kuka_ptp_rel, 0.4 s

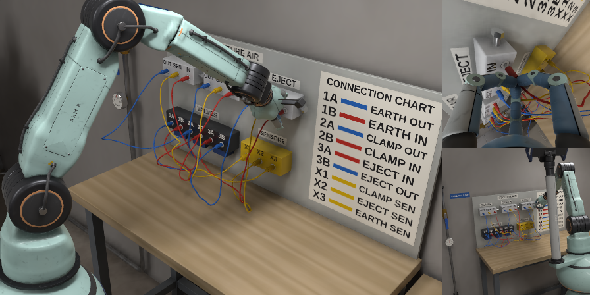R joints 19 18 101 75 31 108, 632 -87 322, 74 25 -63, -67 20 -71, 1, tips 0 -8 131, 9 4 133, -7 3 133. Torso joints 280. Base. Camera -397 -860 880, 64 61 -46, 69 -72 0

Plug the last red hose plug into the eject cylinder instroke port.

PTP_REL {A1 -0.40, A2 1.68, A3 -2.69, A4 -1.70, A5 -0.05, A6 2.18}
GRIP(0.0)
